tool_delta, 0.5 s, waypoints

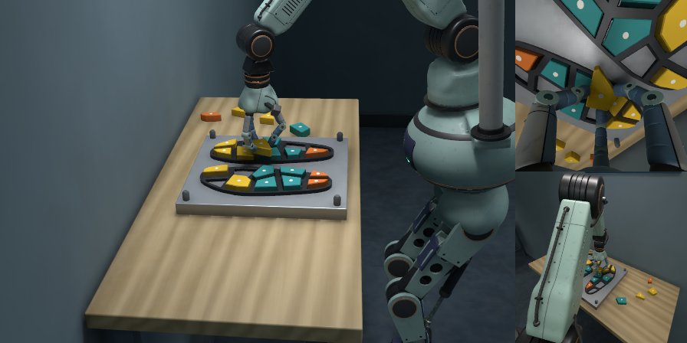R -21 702 1463, 0 100 0, -100 0 5, 37, tips 0 -26 145, 24 14 146, -23 13 145. Base. Camera 784, -2 47 88, 100 4 0

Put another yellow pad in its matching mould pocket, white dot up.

R427530510500499508485t500526486i464479476m536482477 B500500500
